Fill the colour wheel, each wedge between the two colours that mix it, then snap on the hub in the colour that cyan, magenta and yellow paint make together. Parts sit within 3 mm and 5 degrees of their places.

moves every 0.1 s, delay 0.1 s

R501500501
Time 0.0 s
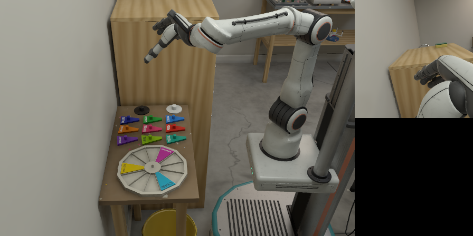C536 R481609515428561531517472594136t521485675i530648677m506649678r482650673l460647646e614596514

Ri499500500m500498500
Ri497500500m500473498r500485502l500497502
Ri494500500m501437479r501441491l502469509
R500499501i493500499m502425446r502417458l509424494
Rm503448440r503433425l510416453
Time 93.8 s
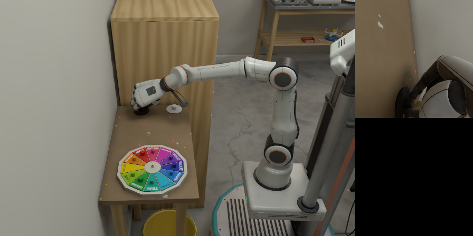C536 R459714571469575558411499454008t522546677i522588679m509562605r486557594l470556585e601641517

Rt500503499i500496499
R500498500t500507497i501493497m500500497r500500497l501500497
R500491500t501512496i502489496m500499495r500500496l501501496
R501482497500499500500m500500495r500500496
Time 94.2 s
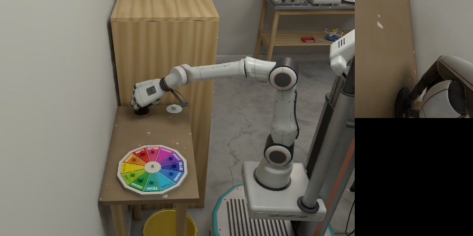C536 R459712571469575558411499453006t522546676i522586678m509562603r486557591l470556582e601641517

R504473486500497500500m500500495r500500496l501501496
R507471476500495500500m500500496r500500496
R507478475500496500500m500500496r500501496l501501497
R505488481499497500500m500500496r500501496l500501497
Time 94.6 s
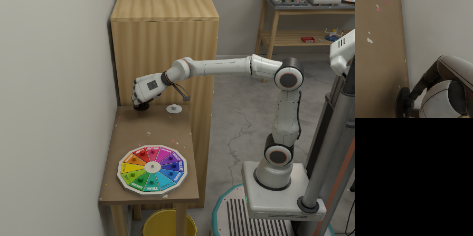C536 R461701562465575557414499449006t522547676i522586678m509562597r486558586l470557578e607641514

R503496490499498499500m500500496r500501496l500501497
Rm500500496r500501496l500501497
Rm500500496r499501497l500501497
hold
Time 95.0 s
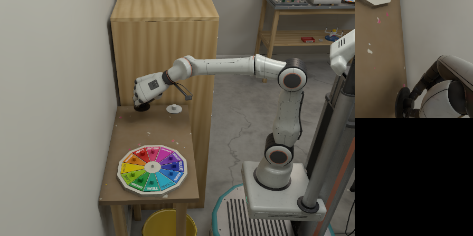C536 R461701560465576555415500447006t522547676i522586678m509562592r486559581l470559574e607641514

R501499499m500501497r499502498l500501499
R502499494500499501500
R504498486500497501500
R507497473500494500500
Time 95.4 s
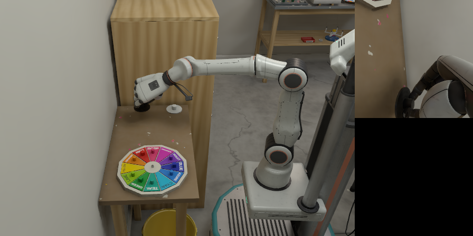C536 R462700556463575555416499445007t522547676i522586678m510563589r485560580l469560572e609641513

R510498461500492500500
R512498451500491500500
R513499445500490500500
R514500442499488500500
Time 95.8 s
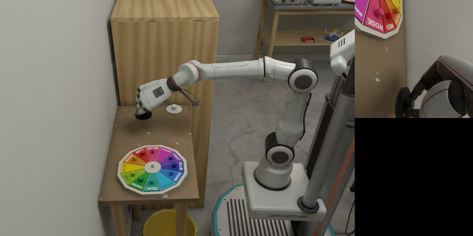C536 R465700539457575551423499436007t522547676i522586678m510563589r485560580l469560572e615641512

R514500441499488500500
R514500443499488500500
R514500441498488499500
R514500441498488499500
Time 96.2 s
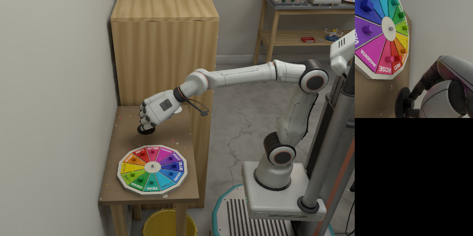C536 R471700513448574543435499424007t522547676i522586678m510563589r485560580l469560572e624642512

R514499441499488500500
R514501441499488500500
R513502443498488499500
R512506448498489499500
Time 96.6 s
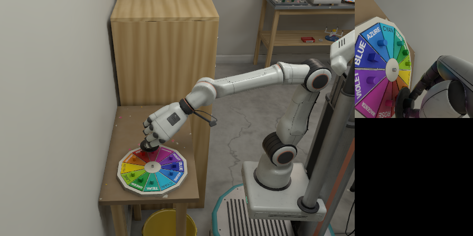C536 R476700484441574532451499413007t522547676i522586678m510563589r485560580l469560572e627642516

R510510458498491500500
R506512474498494500500
R503512488
R501507496499498500500
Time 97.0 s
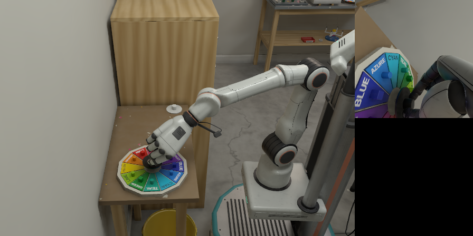C536 R479704471439575527459498409007t522547676i522586678m510563589r485560580l469560572e626642517

hold
hold
hold
hold
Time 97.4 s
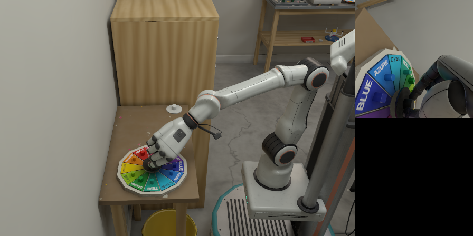C536 R479706470438575525460498408007t522547676i522586678m510563589r485560580l469560572e626642517

R500501501499501500500
R499503501
R499504501
R500504501
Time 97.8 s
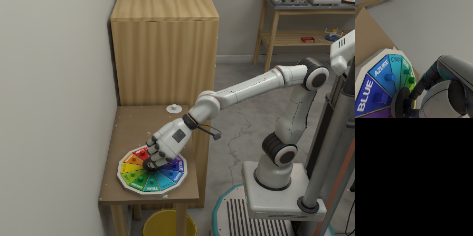C536 R479707470439575525459497409007t522547676i522586678m510563589r485560580l469560572e625642517

R501504501
R501505501
R500505501
R500505501
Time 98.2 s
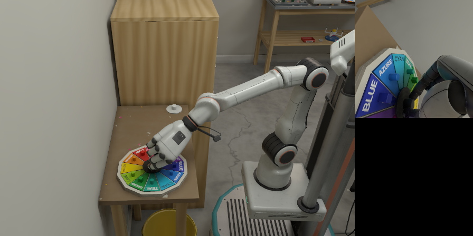C536 R479709471439575525459497409007t522547676i522586678m510563589r485560580l469560572e625642517

R500504500
R501504500
hold
hold
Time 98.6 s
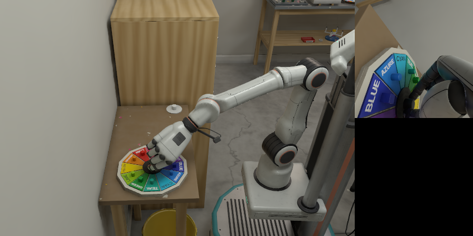C536 R479710471438574525459497409007t521547676i522586678m510563589r485560580l469560572e625642517

R500500501
R500497501
hold
hold
